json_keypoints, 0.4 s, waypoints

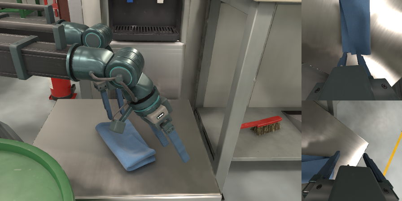R 419 -730 512, 33 -33 -88, -30 -92 24, 76. L 443 -486 488, 8 -14 -99, -96 25 -12, 30. Camera 56 -971 909, 64 57 -52, 68 -74 3
{"right": {"points": [379.9, -690.1, 618.3, 433.6, -685.7, 500.8, 404.7, -774.3, 523.6]}, "left": {"points": [433.0, -469.1, 606.5, 418.9, -479.7, 485.2, 467.1, -492.2, 491.1]}}

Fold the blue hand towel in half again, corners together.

{"right": {"points": [379.6, -690.3, 617.5, 433.2, -685.7, 500.0, 404.4, -774.5, 522.6]}, "left": {"points": [431.3, -474.8, 605.6, 418.7, -482.6, 483.9, 466.7, -495.2, 490.1]}}
